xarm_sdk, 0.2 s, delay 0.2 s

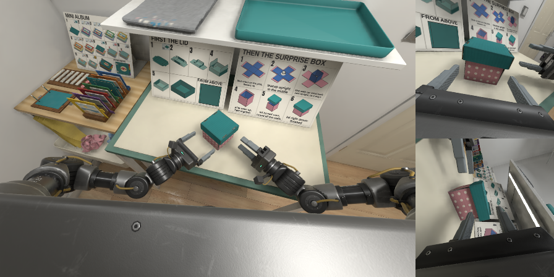R 423 -119 104, 69 73 -1, 0 1 100, 50. L 438 46 70, 72 -67 -17, -68 -73 0, 110. Base. Head 3 59. Camera 117 3 636, 52 3 -85, 6 -100 0
right.set_servo_cartesian([423.2, -119.0, 104.0, 90.3, 0.5, 136.8])
right.set_gripper_position(387)
left.set_servo_cartesian([437.6, 45.9, 70.3, 179.7, -80.0, -42.9])
left.set_gripper_position(850)
base.move(0.0, 0.0, 0.0)
head.move(3.4, 58.7)

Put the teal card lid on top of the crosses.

right.set_servo_cartesian([424.6, -117.2, 103.2, 90.3, 0.5, 136.8])
left.set_servo_cartesian([438.6, 46.8, 69.7, 179.1, -80.0, -42.2])
head.move(3.3, 58.7)
